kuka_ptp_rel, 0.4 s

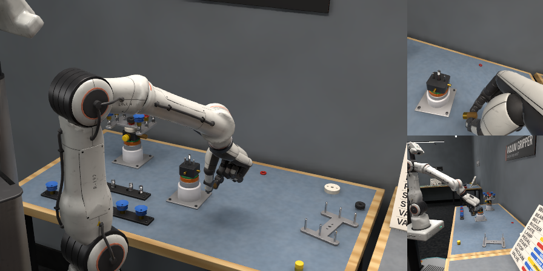R joints -3 -7 126 19 39 -32, 526 129 111, -13 24 -96, 98 18 -9, 1, tips 21 51 176, 23 82 178, 9 65 89, -14 61 79, -32 59 72. Torso joints 405. Camera -455 -955 917, 60 69 -41, 76 -65 1

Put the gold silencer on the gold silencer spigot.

PTP_REL {A1 6.62, A2 9.45, A3 -5.17, A4 20.17, A5 11.33, A6 -23.49}
GRIP(0.0)
